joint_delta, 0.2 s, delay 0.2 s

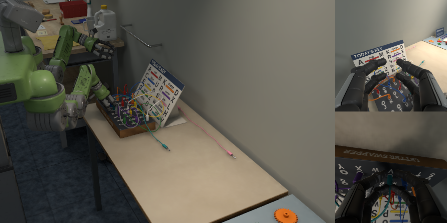R joints -62 59 3 38 10 -100 -8, 478 371 81, 44 9 -89, -19 98 1, 13, tips 19 -14 147, 18 15 147, -18 5 146, -18 -12 146. L joints 57 18 79 23 118 -130 74, 540 477 339, 75 -54 -39, -59 -81 0, 21, tips 18 19 147, 18 -18 147, -18 -18 146, -18 19 147. Torso joints 631. Base. Camera -60 -1360 1051, 40 78 -49, 89 -45 1

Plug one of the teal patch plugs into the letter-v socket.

R503509490484500513495501t500500500i500500500m500494498r500507498 L499506495497498501498499t500500500i500499500m500500500r500500500 B500500500
